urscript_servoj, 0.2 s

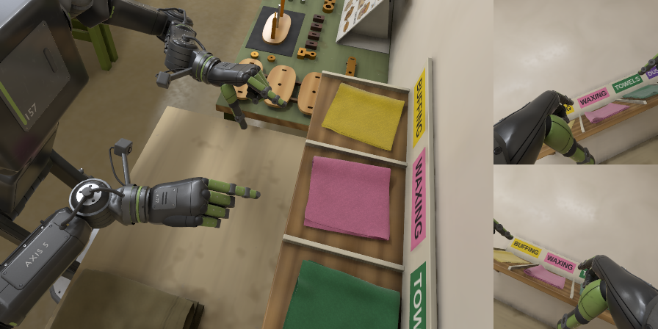R joints 64 56 -77 132 -13 -57 99, 521 -111 323, 71 36 -60, 65 1 76, 72, tips 15 -12 123, 15 106 124, 6 44 74, -10 40 66, -22 39 59. L joints 34 43 -43 132 -8 -54 71, 520 107 322, 72 -35 -60, -64 -1 -77, 72, tips 15 13 123, 15 -105 124, 7 -43 74, -10 -40 66, -22 -39 60. Torso joints 473. Base. Camera 612 -419 896, -12 56 -82, 96 27 4
servoj([1.1139, 0.9738, -1.3414, 2.3003, -0.2312, -0.9996, 1.7220]) # right
rq_move(63) # right
set_thumb([0.015, -0.012, 0.123]) # right
set_index([0.015, 0.106, 0.124]) # right
set_middle([0.006, 0.044, 0.074]) # right
set_ring([-0.010, 0.040, 0.066]) # right
set_little([-0.022, 0.039, 0.059]) # right
servoj([0.5943, 0.7567, -0.7428, 2.3018, -0.1338, -0.9450, 1.2439]) # left
rq_move(64) # left
set_thumb([0.015, 0.013, 0.123]) # left
set_index([0.015, -0.105, 0.124]) # left
set_middle([0.007, -0.043, 0.074]) # left
set_ring([-0.010, -0.040, 0.066]) # left
set_little([-0.022, -0.039, 0.060]) # left
set_torso([0.473])
set_base([0.000, 0.000, 0.0000])

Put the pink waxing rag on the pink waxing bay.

servoj([1.1017, 1.0460, -1.3276, 2.3568, -0.2263, -0.9922, 1.7261]) # right
set_thumb([0.015, -0.013, 0.123]) # right
set_index([0.015, 0.105, 0.124]) # right
set_little([-0.021, 0.039, 0.059]) # right
servoj([0.5674, 0.8276, -0.7049, 2.3651, -0.1001, -0.9581, 1.2551]) # left
set_thumb([0.015, 0.012, 0.123]) # left
set_little([-0.022, -0.039, 0.059]) # left
